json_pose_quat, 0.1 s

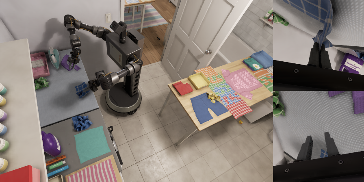R 539 -236 955, 52 8 -85, -84 -14 -53, 30. L 560 81 926, 85 -26 -46, 16 96 -25, 2. Base. Camera 796 997 2238, -41 -39 -83, -78 62 9
{"right": {"position": [0.539, -0.236, 0.955], "rotation": [0.207, -0.732, 0.624, -0.180], "gripper": 0.030}, "left": {"position": [0.560, 0.081, 0.926], "rotation": [0.500, 0.006, 0.853, -0.149], "gripper": 0.002}, "base": [0.000, 0.000, 0.000]}

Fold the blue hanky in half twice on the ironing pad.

{"left": {"position": [0.557, 0.067, 0.930], "rotation": [0.514, 0.075, 0.848, -0.106], "gripper": 0.004}}
